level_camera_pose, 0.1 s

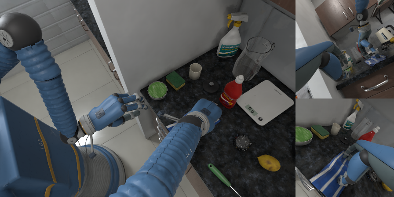R 151 838 320, 1 100 0, 66 0 75, 100, tips 26 13 198, 42 138 200, 11 138 200, -18 65 107. L -120 778 373, 66 64 40, -55 77 -33, 34, tips 26 -45 198, 42 -105 200, 11 -104 199, -19 -64 106. Camera 865, -9 87 48, 99 10 0
R538710330501600500566500575100t500500500i500500500m500500500r500500500 L470694343566564540445577467034t500500500i500500500m500500500r500500500

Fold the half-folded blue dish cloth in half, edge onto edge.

R537711330500600500565500576100t499499500r500500501 Lt500501500r500499500
